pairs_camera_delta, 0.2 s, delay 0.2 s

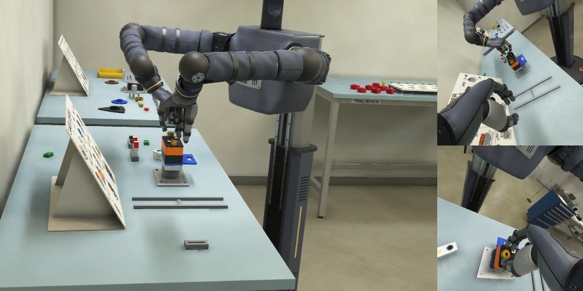R -154 -56 1980, -8 96 27, 99 11 -9, 25, tips 15 26 124, 23 67 125, 7 67 125, -10 40 66, -21 39 59. L -89 -26 1588, -8 96 26, 30 28 -91, 26, tips 14 -26 124, 24 -67 125, 6 -67 125, -10 -40 66, -22 -39 60. Base. Camera 1490, 8 -96 -27

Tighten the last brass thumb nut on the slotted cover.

R: position x=+0 y=+1 z=-1 rotation rx=+3.8 ry=-48.4 rz=-13.5 grip=+1 thumb thumb_x=+1 thumb_y=+0 thumb_z=+0 index index_x=+1 index_y=+1 index_z=+1 middle middle_x=+0 middle_y=+0 middle_z=+0 ring ring_x=+0 ring_y=+0 ring_z=+0 little little_x=+1 little_y=+0 little_z=+0 | L: position x=+0 y=+0 z=+0 grip=+1 thumb thumb_x=+0 thumb_y=+0 thumb_z=+0 index index_x=+0 index_y=+0 index_z=+0 middle middle_x=+0 middle_y=+0 middle_z=+0 ring ring_x=+0 ring_y=+0 ring_z=+0 little little_x=+0 little_y=+0 little_z=+0 | base forward=+0 left=+0 turn_left=+0.0
